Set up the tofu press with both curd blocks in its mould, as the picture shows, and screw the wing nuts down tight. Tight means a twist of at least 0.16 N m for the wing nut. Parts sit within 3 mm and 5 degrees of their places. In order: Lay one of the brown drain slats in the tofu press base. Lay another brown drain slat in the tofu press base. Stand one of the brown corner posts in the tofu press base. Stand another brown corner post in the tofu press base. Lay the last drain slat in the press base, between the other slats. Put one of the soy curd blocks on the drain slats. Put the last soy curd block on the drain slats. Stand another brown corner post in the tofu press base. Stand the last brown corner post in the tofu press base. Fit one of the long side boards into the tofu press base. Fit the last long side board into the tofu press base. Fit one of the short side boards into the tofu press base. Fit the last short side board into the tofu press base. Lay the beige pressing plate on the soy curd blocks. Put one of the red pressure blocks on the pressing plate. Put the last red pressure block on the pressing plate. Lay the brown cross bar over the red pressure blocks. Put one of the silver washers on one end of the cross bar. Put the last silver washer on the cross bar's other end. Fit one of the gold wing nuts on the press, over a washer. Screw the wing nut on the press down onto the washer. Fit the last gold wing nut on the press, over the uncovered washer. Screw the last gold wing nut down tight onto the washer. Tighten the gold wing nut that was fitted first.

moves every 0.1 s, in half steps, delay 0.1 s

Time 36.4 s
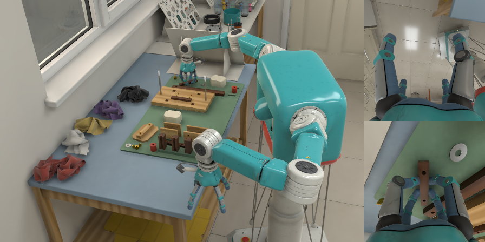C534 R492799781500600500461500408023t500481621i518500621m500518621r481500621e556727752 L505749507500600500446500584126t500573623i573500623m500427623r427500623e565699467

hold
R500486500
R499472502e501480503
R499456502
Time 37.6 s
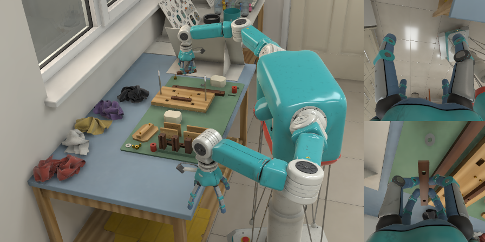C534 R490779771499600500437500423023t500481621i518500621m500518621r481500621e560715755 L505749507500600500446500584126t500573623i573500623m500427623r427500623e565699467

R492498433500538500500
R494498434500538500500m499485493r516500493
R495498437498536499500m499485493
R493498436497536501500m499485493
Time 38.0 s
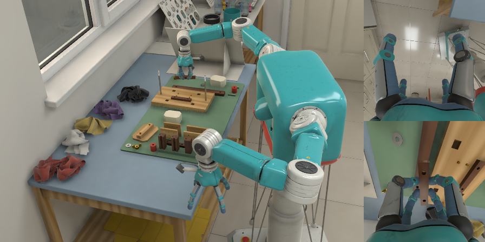C534 R488779756500600501418500443023t500481621i518500621m500518621r481500621e560715754 L505749507500600500446500584126t500573623i573500623m500427623r427500623e565699467

R491500435499532502500m498485492r516500492
R493500440500520500500m498485492
R497502451m498485492
R500510470m498485492e494502498
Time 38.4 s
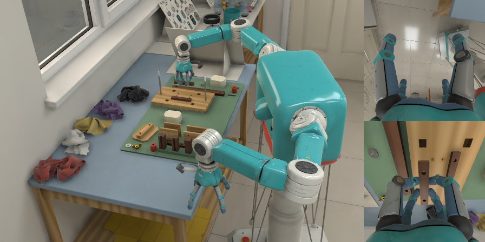C534 R486779743499600500408500460023t500481621i518500621m500518621r481500621e558717754 L505749507500600500446500584126t500573623i573500623m500427623r427500623e565699467

R501520487m498485492
R502522496i488500495m498485492 L502498501
R500520500m498485492
R499514502m498485492
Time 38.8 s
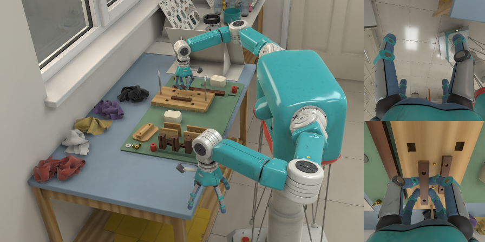C534 R486784740500600500408500460023t500481621i518500621m500518621r481500621e557718753 L505749507500600500446500584126t500573623i573500623m500427623r427500623e565699466

R501510503m498484492
R500508500m498484492
R500506500m498484492
R501504498m498485492
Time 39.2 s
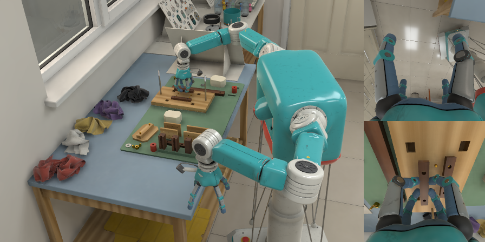C534 R486787740500600500408500460023t500481621i518500621m500518621r481500621e556720753 L505749507500600500446500584126t500573623i573500623m500427623r427500623e565699466

R501502498m498485492
R501502498m498484492
R502502501m497484492
R502500501m497484492
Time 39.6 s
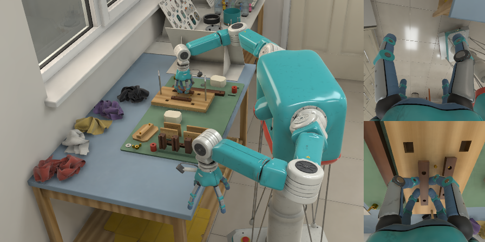C534 R486788740500600500408500460023t500481621i517500621m500518621r481500621e556720753 L505749507500600500446500584126t500573623i573500623m500427623r427500623e565699466

R503500499m497484492
Rm497484492
Rm497484492
Rm497484492
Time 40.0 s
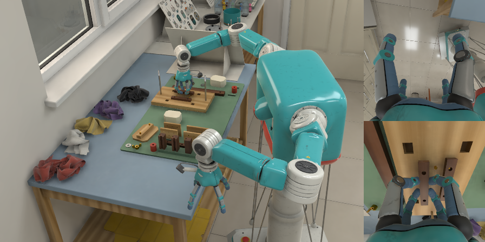C534 R486789740500600500408500460023t500481621i517500621m500518621r481500621e556721753 L505749507500600500446500584126t500573623i573500623m500427623r427500623e565699466

Ri488501494m497484492
Ri488501494m497484492r516501492
Ri488501494m497484492r516501492
Ri488501494m497484492
R502500501i488501494m497484492
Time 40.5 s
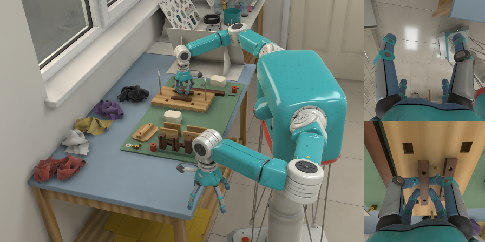C534 R486789740500600500408500460023t500481621i517500621m500518621r481500621e556721753 L505749507500600500446500584126t500573623i573500623m500427623r427500623e565699466

R503502503m497484492
R503502503m497484492
Rm497484492r517501491
R502498501i488501495m497484492r517501491
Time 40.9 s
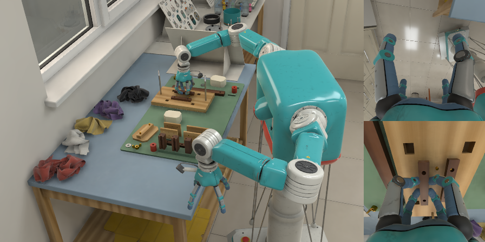C534 R486790740500600500408500460023t500481621i517500621m500518621r481500621e556721753 L505749507500600500446500584126t500573623i573500623m500427623r427500623e565699466

Ri488501495m497484492r517501491
Ri488501495m497484492r516501492
Rm497484492r516501492
Ri488501494m497484492r517501491
Ri488501494m497484492r517501491
Ri488501494m496484492r517501491
Ri488501495m496484492r516501492
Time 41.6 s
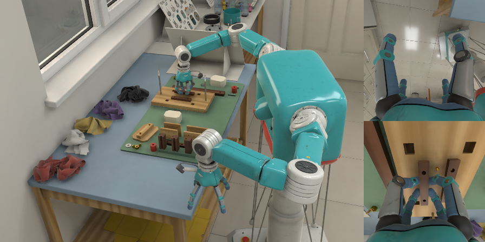C534 R486790740500600500408500460023t500481621i517500621m500518621r481500621e556721753 L505749507500600500446500584126t500573623i573500623m500427623r427500623e565699466

R501498498i489501495m496484492r516501492
Ri489501495m496484492r517501491
R503498499500498500500i489501495m496484492r517501491
R503500499i489501494m496484491r517501491
R503502499i489501494m496484491r516501491
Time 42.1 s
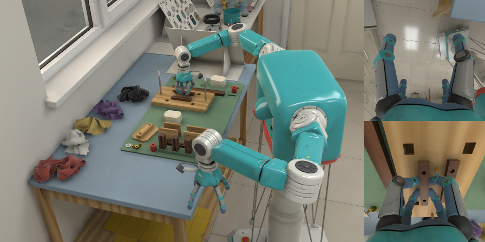C534 R487791740500600500409500459023t500481621i517500621m500518621r481500621e556721753 L505749507500600500446500584126t500573623i573500623m500427623r427500623e565699466

R500502500i489501495m496484492r516501492
R500502500t499509496i489501495m496485492r516501492
R501500498t499509496i489501495m496485492r516501492
R503502499t499509496i489501495m496485492r516501492
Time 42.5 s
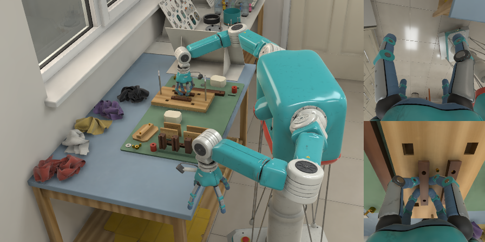C534 R486792740500600500409500459023t500481621i518500621m500518621r481500621e556722753 L505749507500600500446500584126t500573623i573500623m500427623r427500623e565699466

R503502499t499509496i489501495m496485492r516501491
R502502501i489501495m496484492r516501492
Ri489501495m496484492r516501492
R500498500i489501495m496485492r516501491
Ri489501495m496485492r516501491
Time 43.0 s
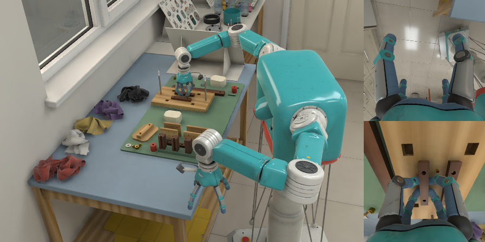C534 R486792740499600500409500459023t500482621i518500621m500518621r481500621e556722753 L506749507500600500446500584126t500573623i573500623m500427623r427500623e565699466

Ri489501495m496485492r516501491
Ri489501495m496485492r516501492
Rt499508496i489501495m496485492r516501492
Rt499508496i489501495m496485492r516501492
Rt500506497i492501496m497488494r513501494
Rt500502499i497500499m499496498r504500498
Rt500499500i501500500m500501500r499500500
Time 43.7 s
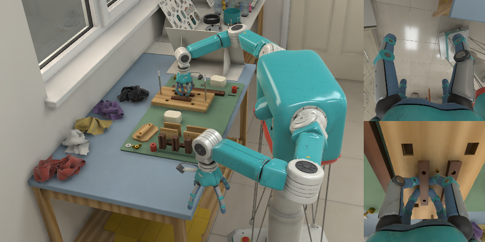C534 R486792740500600500409500459024t500481621i518500621m500518621r481500621e556722753 L506749507500600500446500584126t500573623i573500623m500427623r427500623e565699466

Rt500498500i502500500m500502500r498500500
Ri502500500m500502500
Rr499500500
hold
hold
Rt500499500
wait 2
R502484501
R500470500
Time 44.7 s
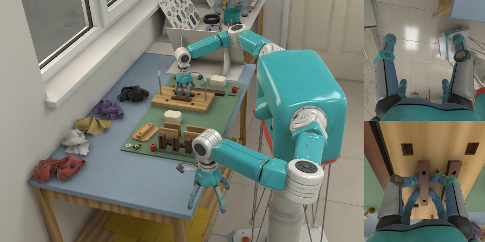C534 R486792740500600500409500459029t500478621i520500621m500521621r478500621e556722753 L505749507500600500446500584126t500573623i573500623m500427623r427500623e565699466

R500452500
R501440498
R501432487
R500432474m500499500
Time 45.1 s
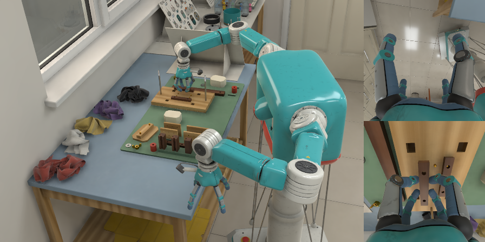C534 R486782739500600500409500459029t500478621i520500621m500521622r478500621e557716753 L505749507500600500446500584126t500573623i573500623m500427623r427500623e565699466

R497450451
R495470432500496500500
R493486425500488500500r501500499
R493492427500482500500
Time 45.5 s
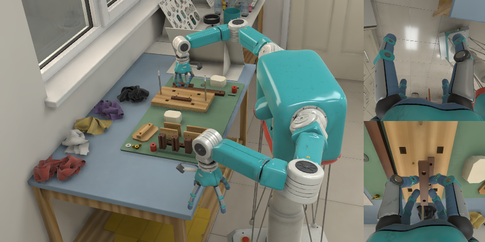C534 R485773728499600500410500457029t500478621i520500621m500521622r478500621e553716752 L505749507500600500446500584126t500573623i573500623m500427623r427500623e565699466

R492494424500480500500
R492494424500480500500
R493494425500478500500
R494492428500478500500
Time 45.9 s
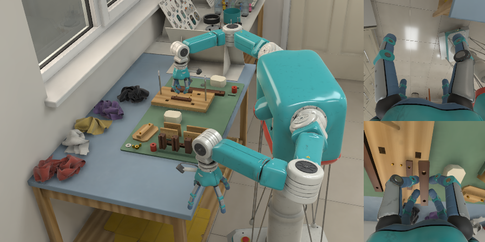C534 R483772711499600501417500444029t500478621i520500621m500521622r478500621e545721748 L505749507500600500446500584126t500573623i573500623m500427623r427500623e565699466

R493492427500478500500
R493494425500478500500
R496494424498478499500r501500500
R498494425498480499500
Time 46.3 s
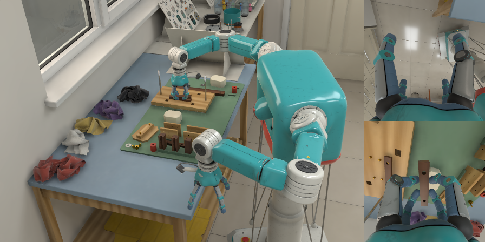C534 R482772695500600501428500431029t500478621i520500621m500521622r478500621e536725741 L505749507500600500446500584126t500573623i573500623m500427623r427500623e565699466

R496490424500480500500e458506462
R494488423500478500500
R492488422499478502500t500501500m500499499
R493492425500478500500r500500501
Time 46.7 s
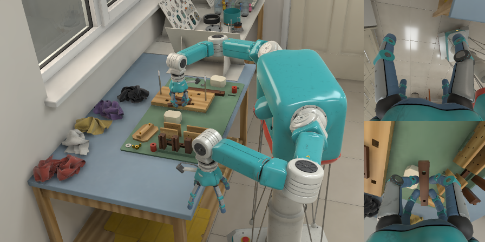C534 R480770678500600500440500420029t500478621i520500621m500521622r479500621e526726732 L505749507500600500446500584126t500573623i573500623m500427623r427500623e566699466

R492490429500478500500
R491490426500480500500
R493490427500480500500r501500500
R494490428500478500500
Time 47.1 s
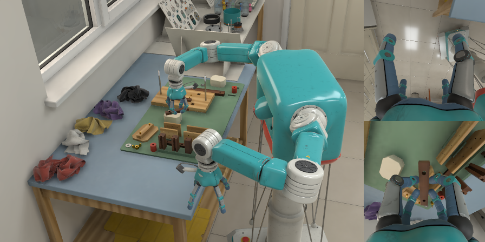C534 R478769662500600500454500411028t500479622i520500621m500521621r478500622e517727720 L505749507500600500446500584126t500573623i573500623m500427623r427500623e566699466

R492492429499480502500r501500499
R492492429499482502500
R494490428
R496488429500496500500
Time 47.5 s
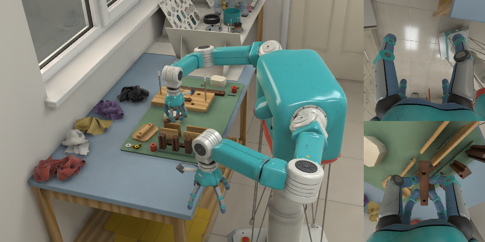C534 R476768646499600500467500406028t500479622i520500621m500521621r478500621e511727707 L505749507500600500446500584126t500573623i573500623m500427623r427500623e566699466

R496490433m500500501
R498494440
R501506463
R502518486
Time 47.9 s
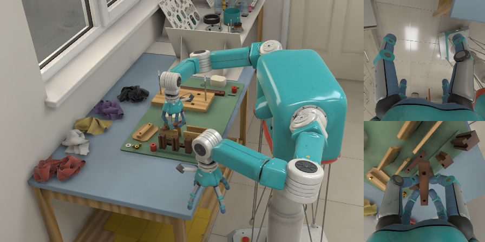C534 R475767632500600500468500405029t500479621i520500621m500521622r478500621e507727696 L505749507500600500446500584126t500573623i573500623m500427623r427500623e566699466

R501522498
R503520499m500499499
R503516499
R504514502
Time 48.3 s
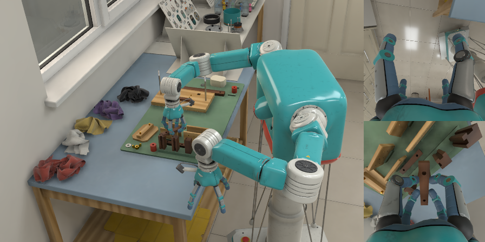C534 R475772632500600500467500405029t500479621i520500621m500521622r478500621e508730695 L505749507500600500446500584126t500573623i573500623m500427623r427500623e566699466

R502510501
R500508500
R500504500r501500499
R499502502
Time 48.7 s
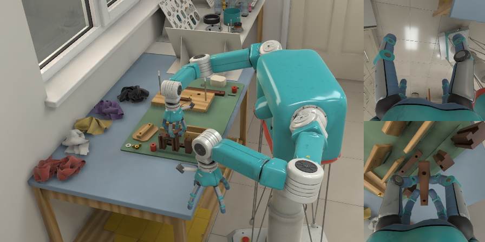C534 R475775632500600500467500405029t500479621i520500621m500521621r478500621e508731696 L505749507500600500446500584126t500573623i573500623m500427623r427500623e565699466

R499502502
R502502501
R503500499
R502500501
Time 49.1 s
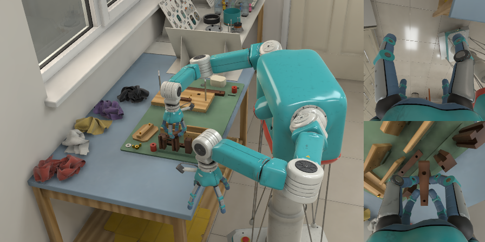C534 R475776632500600500467500405028t500479621i520500621m500521621r479500621e508732696 L505749507500600500446500584126t500573623i573500623m500427623r427500623e565699466

Rr501500500
hold
hold
Rt500502502i499500502m500504502r495500502
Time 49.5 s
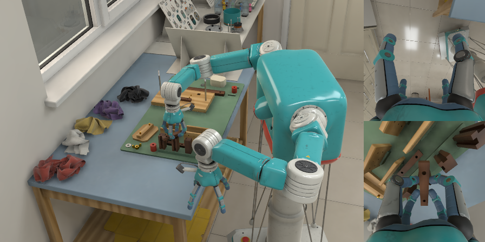C534 R475777632500600500467500405029t500479621i520500621m500521621r479500621e508732696 L505749507500600500446500584126t500573623i573500623m500427623r427500623e565699466

hold
Rt500498501i498500501
Rt500502499i497500499m500496499r503500500
Rt500507496i489500495m500488495r512500496
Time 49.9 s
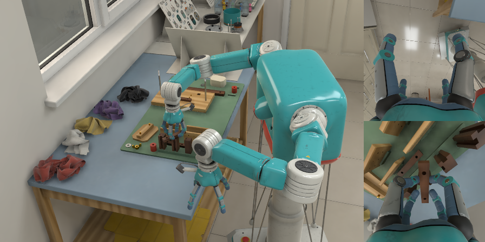C534 R475777632500600500467500405032t500478623i520500623m500524623r474500623e508732696 L505749507500600500446500584126t500573623i573500623m500427623r427500623e565699466

Rt500513494i484500491m500481491r519500492
Rt500512494i483500491m500484492r517500492
Rm500487494r514500494
hold
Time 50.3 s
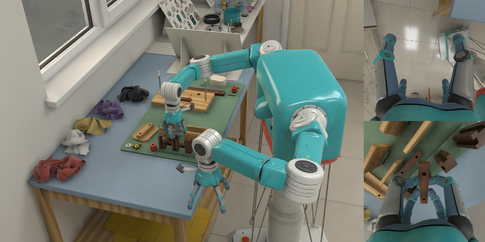C534 R475777632500600500467500405023t500481622i518500622m500518621r480500621e508732696 L505749507500600500446500584126t500573623i573500623m500427623r427500623e565699466

hold
R501482498e496502500 Le500512500
R502468501
R504456511
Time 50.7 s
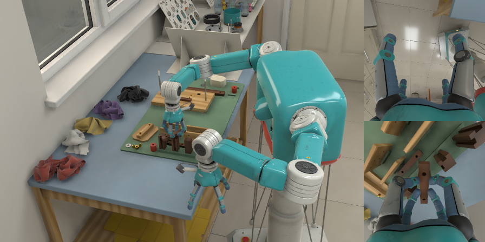C534 R475774632500600500467500405023t500481622i518500622m500518621r480500621e508732696 L505749507500600500446500584126t500573623i573500623m500427623r427500623e565700467

R505450524e500464526
R506470546e506464546
R504490565500502500500
R507498575500510500500
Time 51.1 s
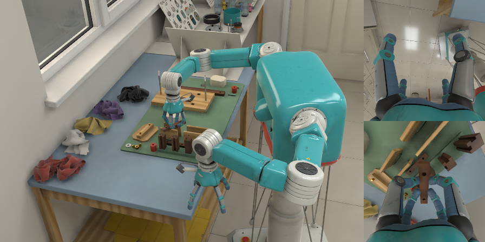C534 R476768641499600500467500406023t500481622i518500622m500518621r480500621e509726705 L505749507500600500446500584126t500573623i573500623m500427623r427500623e565700467

R511500575498518499500 L502498501
R511500575500520500500i485499492m501487494r513499494
R511502575501520498500i485499492m501487494r513499494
R512500577501520498500i485499492m502487494r513499494
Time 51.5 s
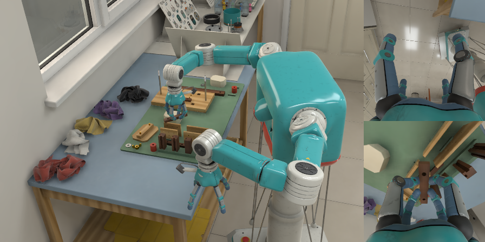C534 R478769658500600500454500411023t500481622i518500622m500518621r480500621e516726719 L505749507500600500446500584126t500573623i573500623m500427623r427500623e565700467

R511500579500522500500i485499492m502487494r513499494
R511500579500522500500i485499492m502487494r513499493
R510500578500520500500i485499492m502487494r513499493
R510500578500520500500i485499492m502487494r513499494
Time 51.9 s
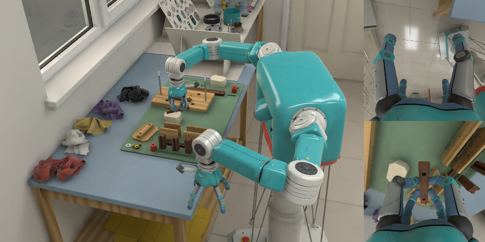C534 R480770675500600500440500420023t500481622i518500622m500518621r480500621e525725731 L505749507500600500446500584126t500573623i573500623m500427623r427500623e565700467

R510500576500520500500i485499492m502487494r513499494
R510502576500520500500i485499492m502487494r513499494e546482544
R508504578500520500500i485499492m502487494r513499494
R510504578502522501500i485498492m502487494r513498494
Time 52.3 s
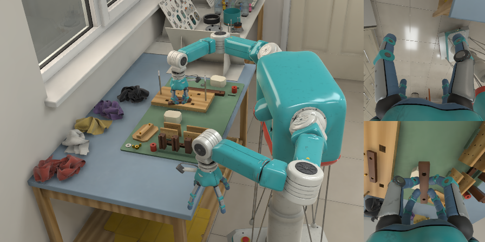C534 R482771692500600500429499430023t500481622i518500622m500518621r480500621e535722741 L505749507500600500446500584126t500573623i573500623m500427623r427500623e565700467

R512504577500522500500i485498492m503487494r513498494
R510500576500520500500i485498492m503487494r513498494
R509500580500520500500i485498492m503487494r513498494
R509500580500520500500i485498492m503487494r513498494
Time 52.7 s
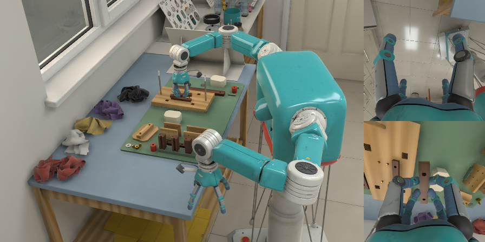C534 R484772709500600500418500442023t500481622i518500622m500518621r480500621e545719748 L505749507500600500446500584126t500573623i573500623m500427623r427500623e565700467

R509498580500522500500i485498492m503487494r513498494
R510498578502522501500i485498492m503487494r513498494
R508502576502518501500i485498492m503487494r513498494
R509504574500512500500i485498492m503487494r513498494
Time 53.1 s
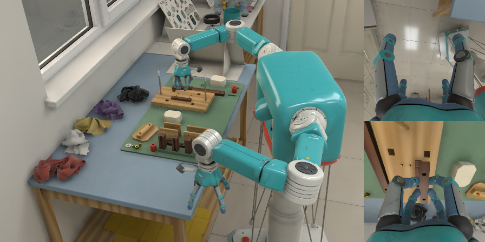C534 R485773726499600500410500456023t500481622i518500622m500518621r480500621e553715752 L505749507500600500446500584126t500573623i573500623m500427623r427500623e565700467

R509506574i485498492m503487494r513498494
R509518560i485498492m503487494r513498494
R508530541i485498492m503487494r513498494
R505534519i484498492m503487494r513498494
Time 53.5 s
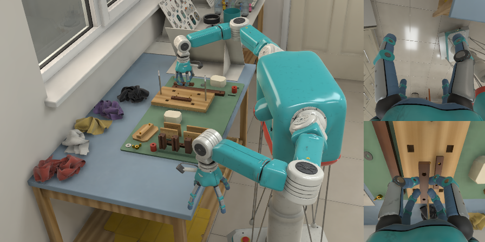C534 R487777739499600500409499458023t500481622i518500622m500518621r480500621e558714754 L505749507500600500446500584126t500573623i573500623m500427623r427500623e565700466

R500530504i484498492m503488494r513498494
R498526499i484498492m503488494r513498494
R501522498i484498492m503488494r513498494
R500516500i484498492m504488494r513498494
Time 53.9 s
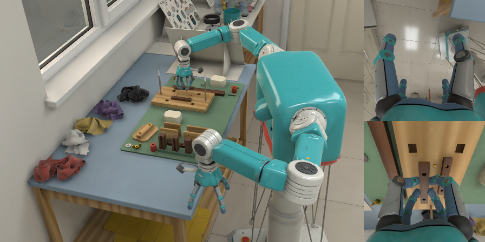C534 R487784740500600500409500458023t500481622i518500622m500518621r480500621e557717754 L505749507500600500446500584126t500573623i573500623m500427623r427500623e565700466

R502512501i484498492m504488494r513498494
R502510501i484498492m504488494r513498494
R502506501i484498492m504488494r513498494
R502504501t501511495i484498492m504488494r513498494
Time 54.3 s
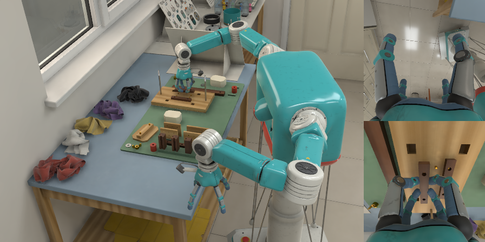C534 R487787740499600500409500458023t500481622i518500622m500518621r480500621e557719753 L505749507500600500446500584126t500573623i573500623m500427623r427500623e565700467

R502504501t501511495i484498492m504488494r512498494
R501502498t501511495i484498492m504488494r512498494
R501502498t501511495i484498492m504488494r512498494
Rt501511495i484498492m504488494r512497495
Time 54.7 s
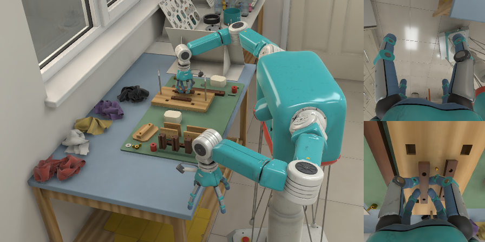C534 R487788740499600500409500458023t500481622i518500622m500518621r480500621e557719753 L505749507500600500446500584126t500573623i573500623m500427623r427500623e565700467

R502500501t501511495i484497492m504488494r512497495
Rt501511495i485497492m504488494r512497495
R500498500t501511495i484497492m504488494r512497494
Rt501511495i484497492m504488494r512497494
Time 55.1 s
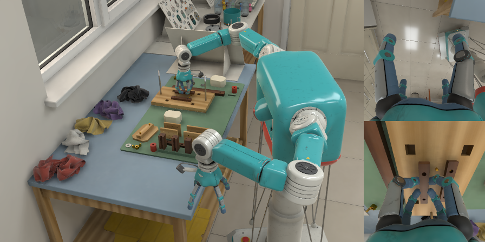C534 R487789740499600500409500458023t500481622i518500622m500518621r480500621e557720753 L505749507500600500446500584126t500573623i573500623m500427623r427500623e565700466

Rt501511495i484497492m504488494r512497494
Rt501511495i485497492m504488494r512497495
Rt501511495i485497492m504488494r512497495
Rt501511495i484497492m504488494r512497495
R503496499501500503500t501511495i484497492m504488494r512497495
R503498499502500505500i485497492m505488494r512497494
R504498500501500507500i485497492m505488494r512497494
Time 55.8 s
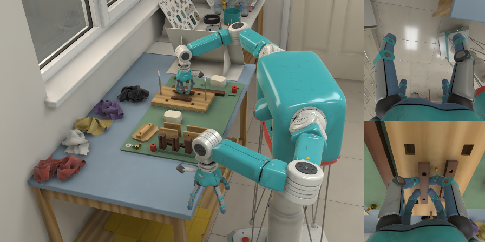C534 R487789740498600501409498458023t500481622i518500622m500518621r480500621e557719754 L505749507500600500446500584126t500573623i573500623m500427623r427500623e565700466

R503498497501500507500i485497492m505488494r512497494
R503498499501500507500t501511495i485497492m505488494r512497495
R502498501501500507500t501511495i485497492m505488494r512497495
R502496501t501511495i485497492m505488494r511497495
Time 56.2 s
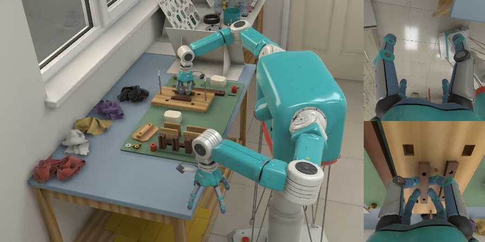C534 R487789740492600502410494458023t500481622i518500622m500518621r480500621e560718754 L505749507500600500446500584126t500573623i573500623m500427623r427500623e565700466

R501496498499500502500t501511495i485497493m505488495r511497495
Rt501511495i485497493m505488495r511497495
Rt501511495i484497492m505488494r511497495
Rt501511495i484497492m505488494r511497495
Rt501511495i484497492m505488494r511497495
Rt501511495i484497492m505488494r511497495
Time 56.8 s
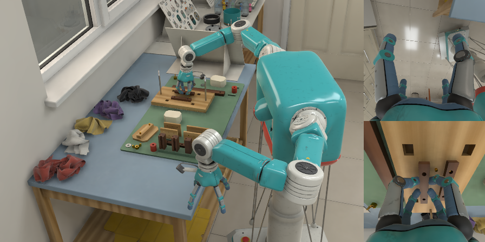C534 R487789739492600502410493458023t500481622i518500622m500518621r480500621e560718754 L505749507500600500446500584126t500573623i573500623m500427623r427500623e565700466

Rt501511495i485497492m505488494r511497495
R501498503t501511495i485497492m505488494r511497495
Rt501511494i484497492m505489494r511497495
R501498503t501511494i484497492m505489494r511497495
R499498502t501511495i485497492m505489494r511497495
R500502500t501510495i486497493m505489495r511497495
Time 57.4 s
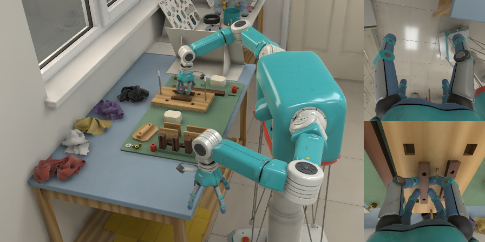C534 R487790740492600502410493458023t500482622i518500622m500518621r480500621e560718754 L505749507500600500446500584126t500573623i573500623m500427623r427500623e565700466

R500504500t501510495i485497493m506489495r511497495
R502504501t501511495i485497492m506489495r511496495
R501502503t501511495i484497492m506489495r511496495
R499502502t501511494i485496492m506489494r511496495
